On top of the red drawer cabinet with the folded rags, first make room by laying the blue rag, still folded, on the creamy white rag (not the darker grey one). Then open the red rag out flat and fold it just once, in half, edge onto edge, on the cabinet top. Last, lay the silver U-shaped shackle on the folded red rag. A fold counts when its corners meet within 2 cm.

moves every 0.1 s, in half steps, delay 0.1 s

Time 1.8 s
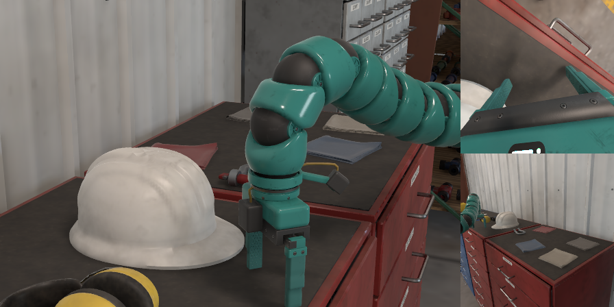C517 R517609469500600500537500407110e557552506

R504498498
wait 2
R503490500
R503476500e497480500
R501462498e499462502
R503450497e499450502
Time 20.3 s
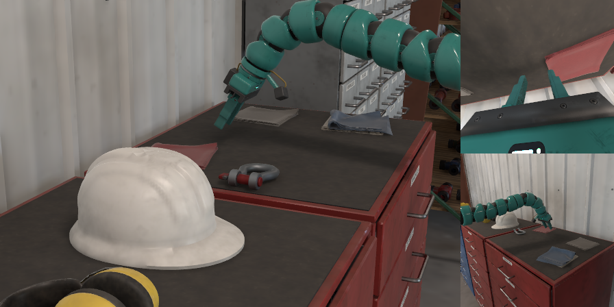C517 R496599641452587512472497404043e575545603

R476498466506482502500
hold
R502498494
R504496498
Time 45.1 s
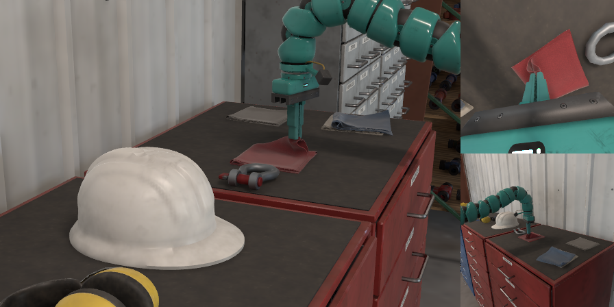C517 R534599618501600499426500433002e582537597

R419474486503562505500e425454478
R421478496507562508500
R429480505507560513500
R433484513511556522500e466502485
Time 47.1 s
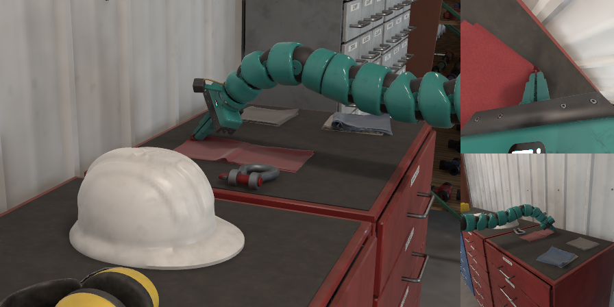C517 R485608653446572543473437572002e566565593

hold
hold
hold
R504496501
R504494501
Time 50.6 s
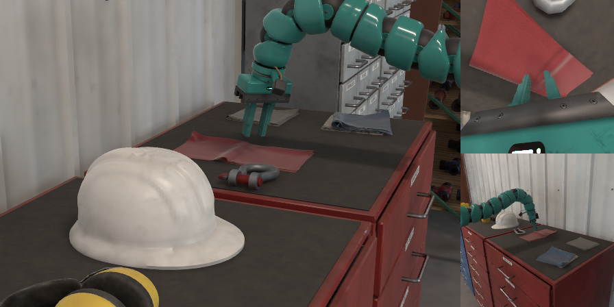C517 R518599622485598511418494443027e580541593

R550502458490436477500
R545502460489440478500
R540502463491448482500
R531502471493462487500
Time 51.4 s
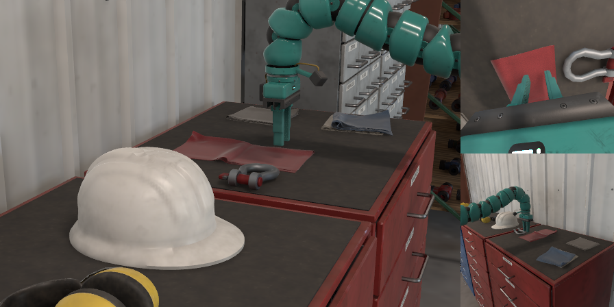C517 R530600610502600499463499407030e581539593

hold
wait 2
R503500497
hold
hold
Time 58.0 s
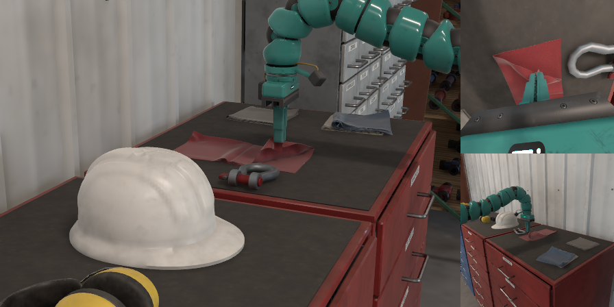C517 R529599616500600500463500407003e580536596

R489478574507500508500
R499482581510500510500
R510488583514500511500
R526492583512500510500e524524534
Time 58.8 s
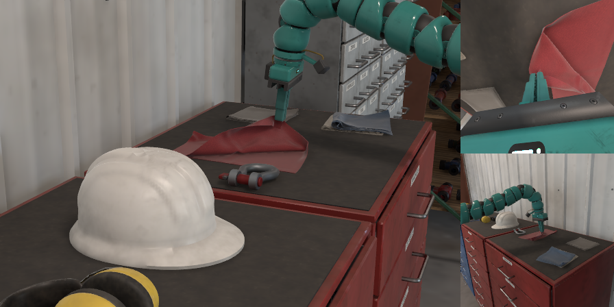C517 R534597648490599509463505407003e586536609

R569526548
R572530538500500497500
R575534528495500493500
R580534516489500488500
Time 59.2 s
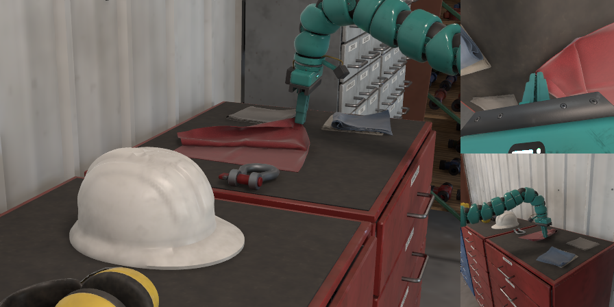C517 R550603659492599509463505407003e596542615

R580532506484502487500
R571524495488500490500
R556516491492500494500e534480512
R532508490
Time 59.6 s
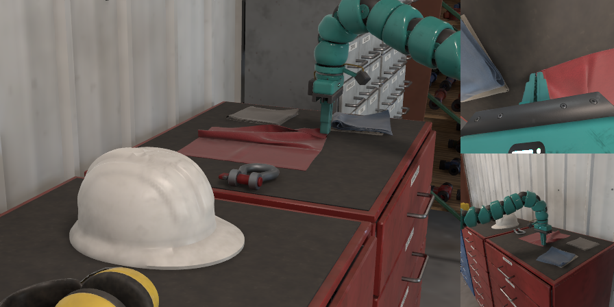C517 R564609659499600501463500407003e603544619

hold
R501498496
hold
hold
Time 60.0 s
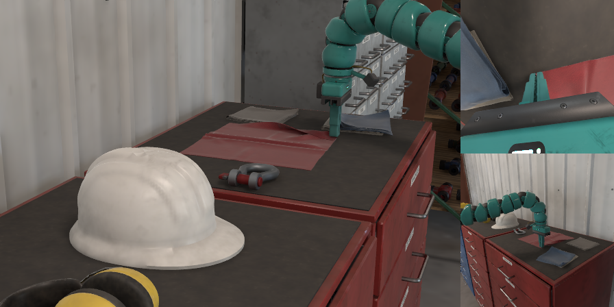C517 R565609659499600500463500407003e605542619

hold
R503498497500500500528
hold
hold
hold
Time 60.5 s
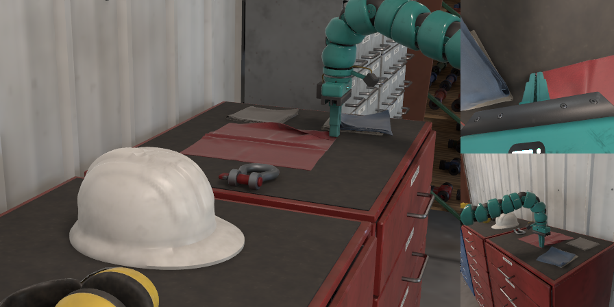C517 R565609659499600500463500407019e605542619

hold
hold
R498492490
R489480478
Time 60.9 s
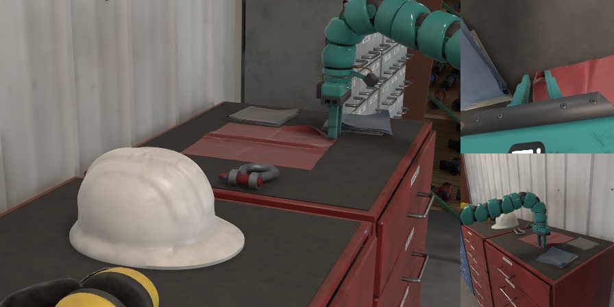C517 R565609658499600500463500407031e605542619

R488486477
R496508489
R506518512502500501500
R518512535505500504500
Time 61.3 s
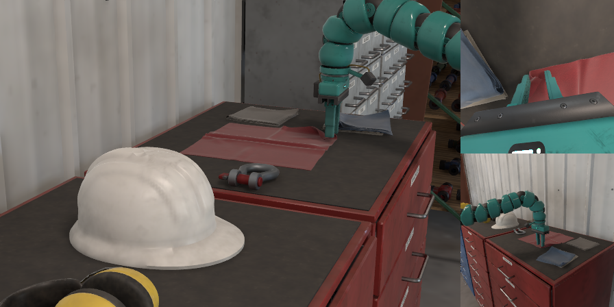C517 R564609657499600501463500407031e604542618

R522498546509500505497
R519484549512500507500
R510466536511500506496
R499454517506500502497
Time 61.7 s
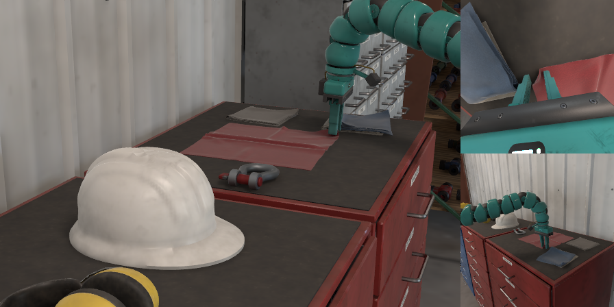C517 R567607667495600507463505407027e607541621

R493458502
R494476498500500500500
hold
hold
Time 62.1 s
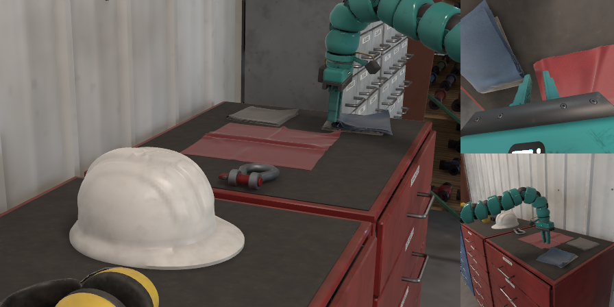C517 R566601667495600507463505407025e606537621

R503498497
hold
R503502497500500500506
R509518495494498498500
R515536491489498494508
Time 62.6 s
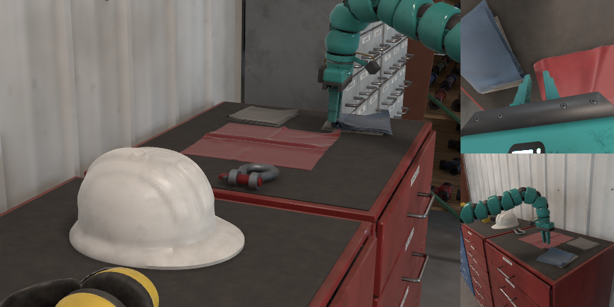C517 R566603667496600506463504407030e605538621

R513542493491498495500
R508534493
R507520495498500499500
hold
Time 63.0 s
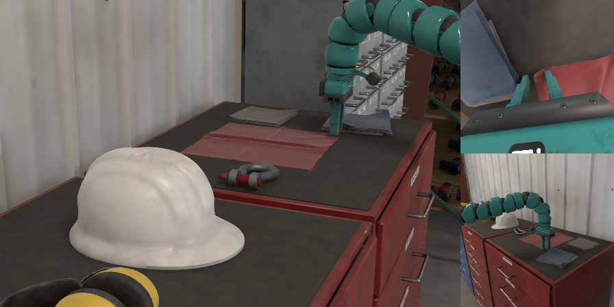C517 R568610667498600501464500407033e604540623

R503498497
R504498495500500500468
hold
R503498497
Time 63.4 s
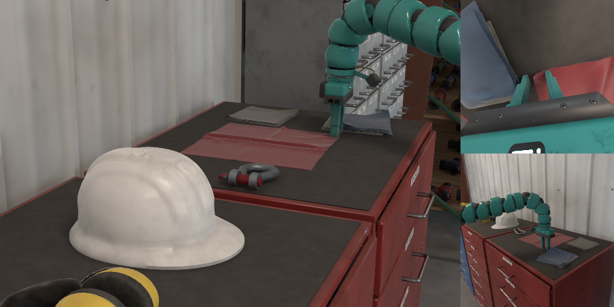C517 R568611666498600501464500407033e604540623

hold
R503498497
hold
hold
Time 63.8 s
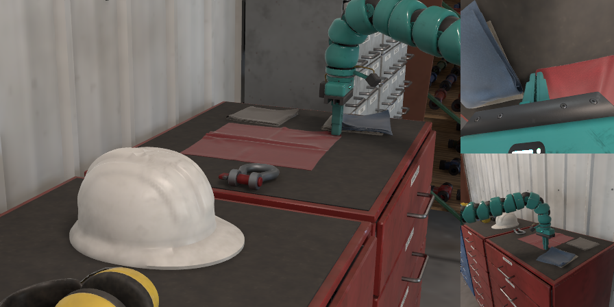C517 R568610667498600501464500407002e604540623

hold
R500478490502500501500
R498454480503500500500
R495432471
R489420460e494460485
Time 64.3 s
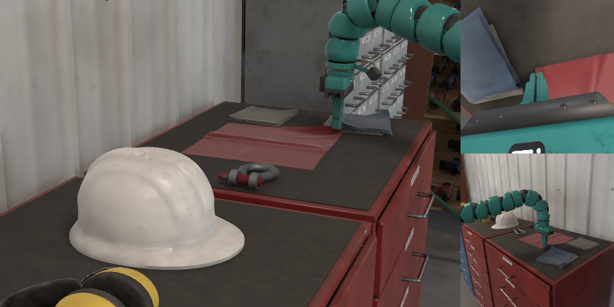C517 R567603663498600502464502407002e606537620

R480420445498500499500e488458480
R476428434497500497500e486462476
R472440423498500499500e488470470
R467454420
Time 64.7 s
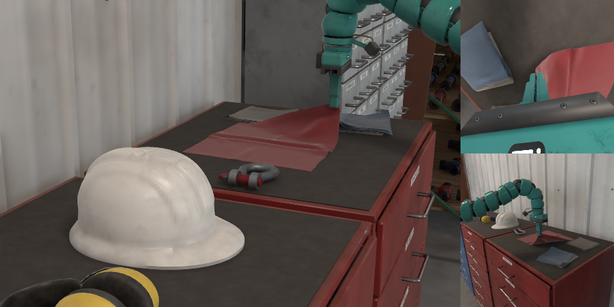C517 R562588651499600503464502407002e605530614

R461470415499500502500
R451482414
R447496416
R446504418497500497500
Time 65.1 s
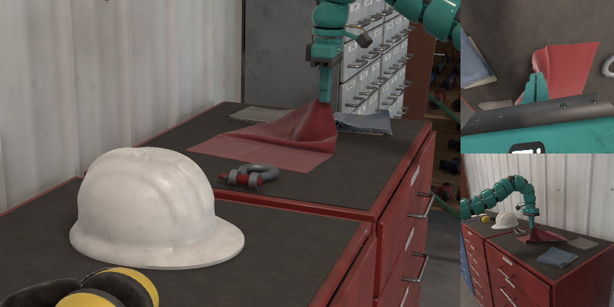C517 R553584634499600502464502407002e601528606

R450518416492500494500
R459530418490500490500
R474542417489500488500
R490548420489500488500
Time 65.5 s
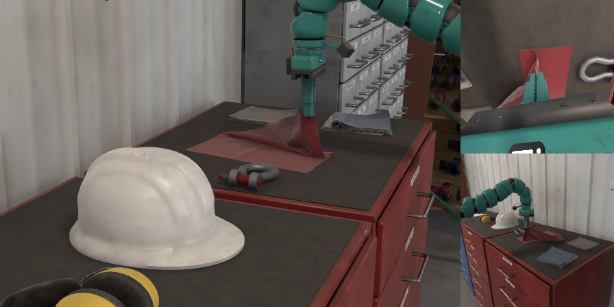C517 R544590617505600496464498407002e591530599

R503544433490500490500
R507534449492500491500
R505518471495500493500
hold
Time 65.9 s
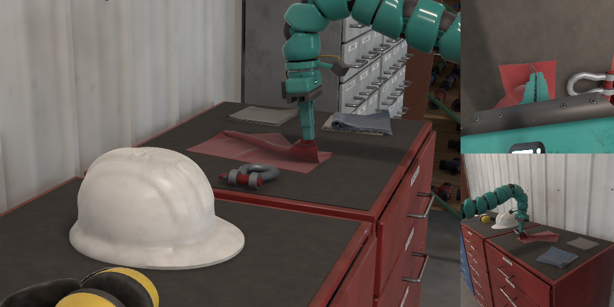C517 R544598606512599490463495407002e588534595

hold
hold
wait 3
R500508487498508496500
R497522475496514489500
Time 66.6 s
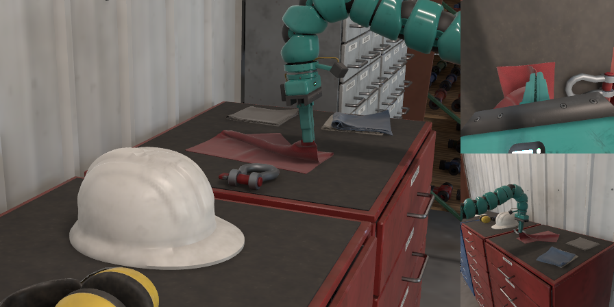C517 R544598606513599490463495407002e587534595

R492534462494520482500
R490540458495524478500
R490540461497518482500e450502483
R491534472499510492500
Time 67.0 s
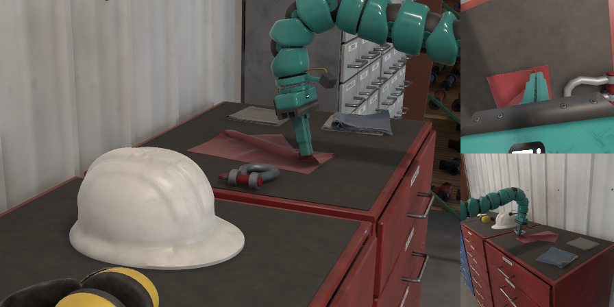C517 R542606599523596483449497414002e577535592

R500518484
R502504494
R504500498500500500500
hold
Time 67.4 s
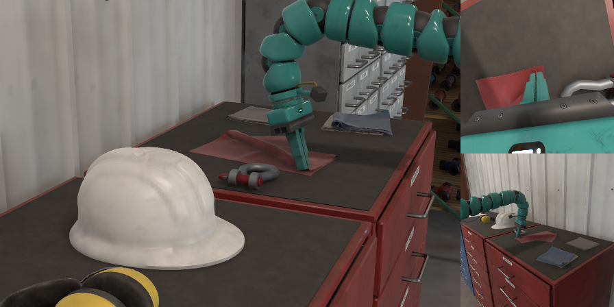C517 R541610596525595482447498415002e576536591

hold
hold
R504496498
R504494498500500500510
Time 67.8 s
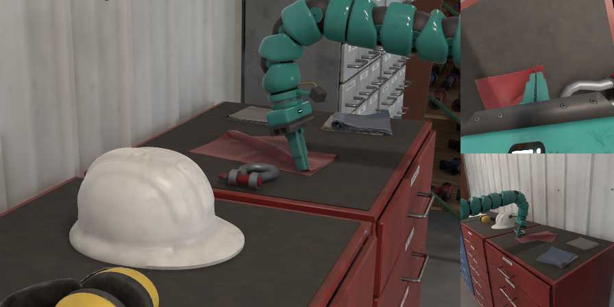C517 R541610596526595482447499415002e576536591

R504492501500500500507
R504492501500500500514
R504490501
R501494493
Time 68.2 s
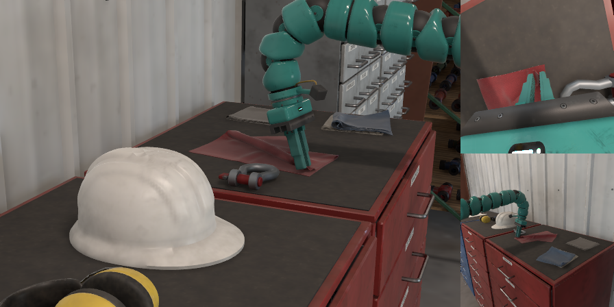C517 R541608597526595482447499415012e576535591

R494504482
R489500481502500501500
R486482491503500503500
R489466520507504508500
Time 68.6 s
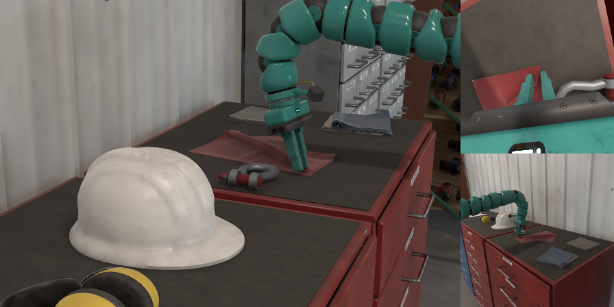C517 R538608594525595483447499415016e574535589

R494464555510510513500
R501472585515516517503e528496538
R500484598517520517500e529512541
R501494601519522518504
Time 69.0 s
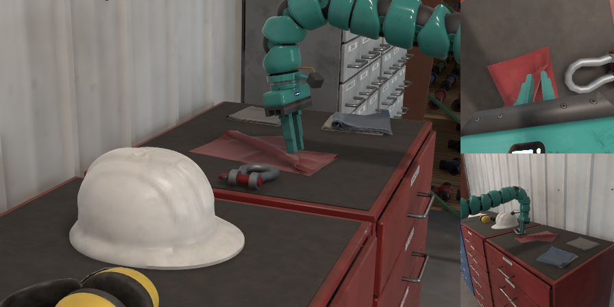C517 R537602610514599490439501421019e579533595

R501498604519522518500
R503496605519522518500e525510539
R501496604522522518500e518514532
R501498604522522518500e513518531
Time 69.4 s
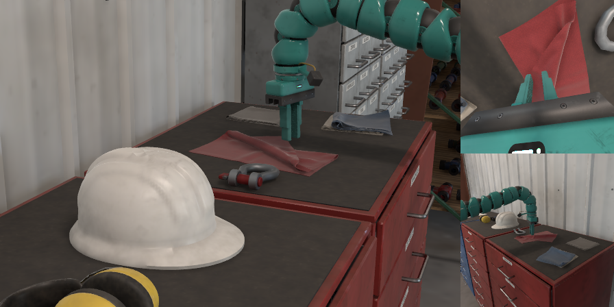C517 R536602632501600502427502432020e584535602

R501496604520522516503e515526533
R499496602521522519500
R502498602522522518500
R504496591519520515500
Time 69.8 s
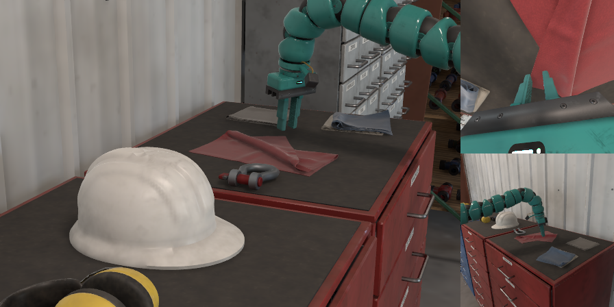C517 R536602654491598516417502445023e587538609

R500494570516514513500
R502496542511510509500e493548512
R503500518e492546504
hold
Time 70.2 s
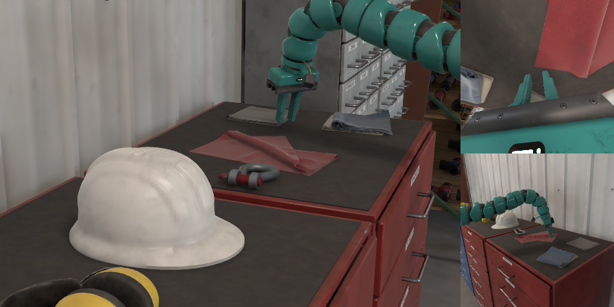C517 R536602664487596524412500452023e586544611

hold
hold
hold
hold
hold
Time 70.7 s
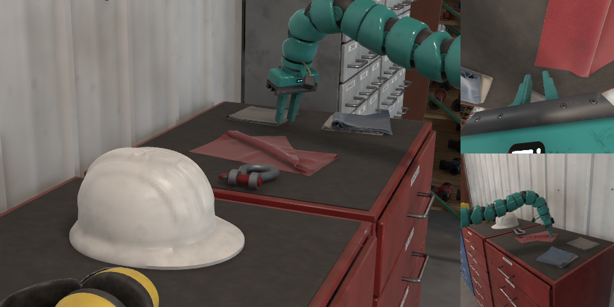C517 R536602664487596525412500452023e586544611

R502498494
hold
hold
hold
R499520502500498500500
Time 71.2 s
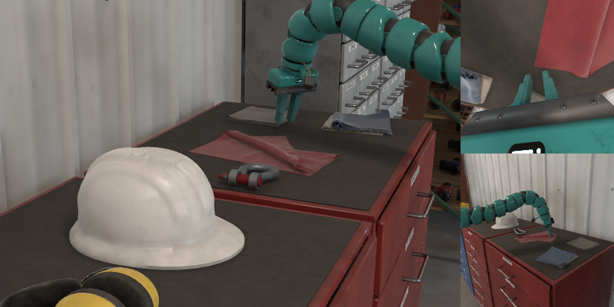C517 R536602664487596525412500452023e586544611

R495538503500496500500
R496544502
R497534500
R503520497
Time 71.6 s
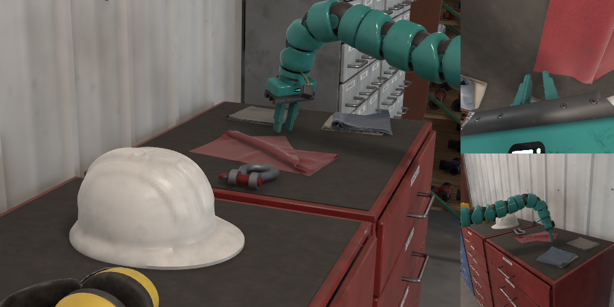C517 R535609665486596524413500450023e585547611

R505506497
hold
R504502498500500500477
R503502497
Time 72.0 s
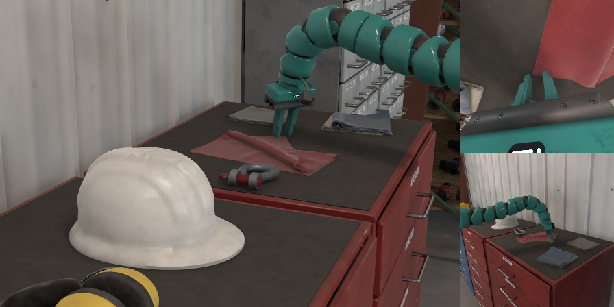C517 R535610665486596524413500450023e585548611

hold
hold
hold
hold
hold
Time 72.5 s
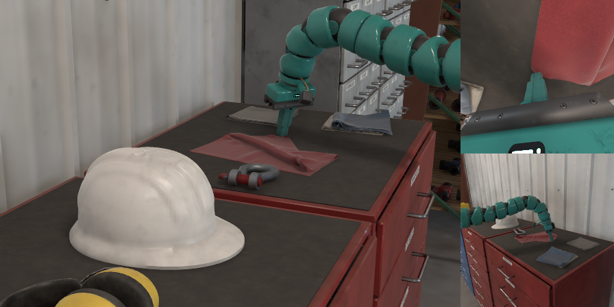C517 R535610665486596524413500450000e585548611

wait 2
R504494495
R504486495500500500514
R503480497
R503478497500500500528
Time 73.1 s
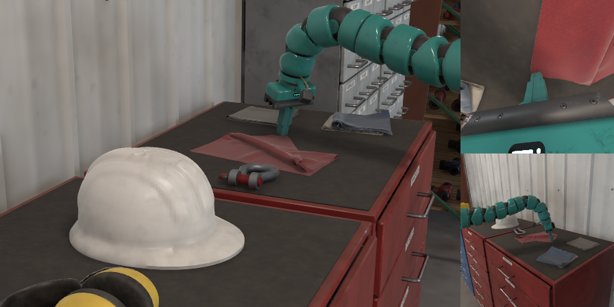C517 R535608665486596524413500450000e585547611

R503478497
R504480498
hold
hold
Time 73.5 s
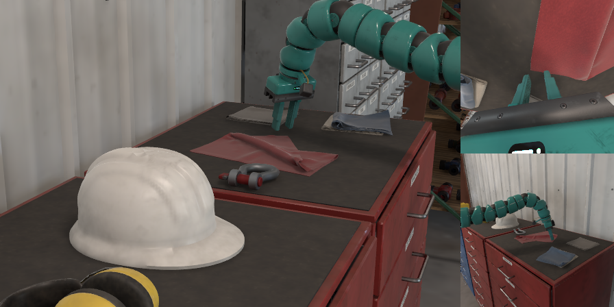C517 R535605665486596524413500450028e585545611

hold
hold
R503496497
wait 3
R507510498500498500496
R509520495
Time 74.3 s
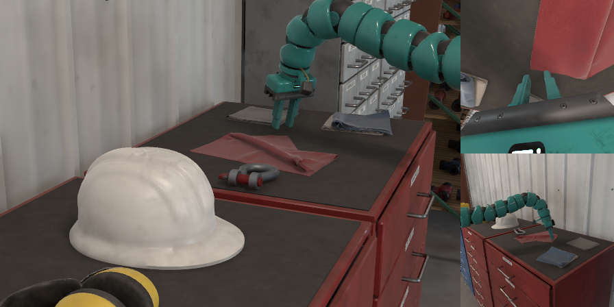C517 R535605665486596524413500450028e585546611

R509526495
R505526494
R505516497
R504504498e499490504
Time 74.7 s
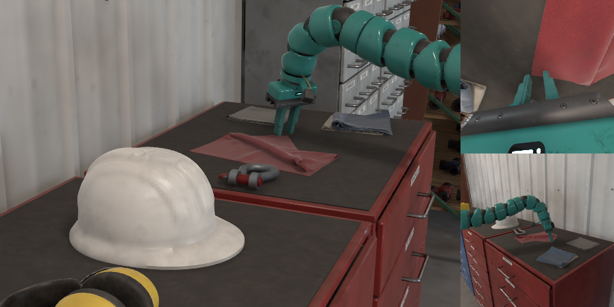C517 R535611664486596524414500450024e586551611

hold
R504500498500500500476
hold
hold
